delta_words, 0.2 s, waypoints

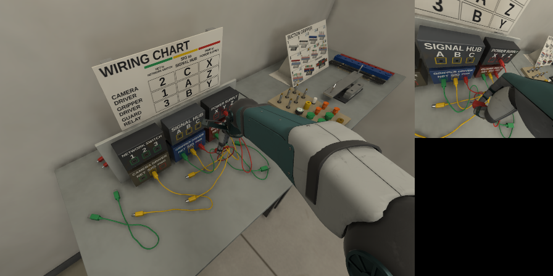R 43 528 417, -25 95 -20, 17 24 96, 3, tips 16 34 124, 16 59 125, 7 45 63. Base. Head 53 49. Camera 698, 0 75 66, 100 0 0

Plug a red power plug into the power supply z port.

R right 7 up 3 away 15 tipaway 2 cw 8 tipleft 4 close 3t502517494i503482493m500500500 B500500500
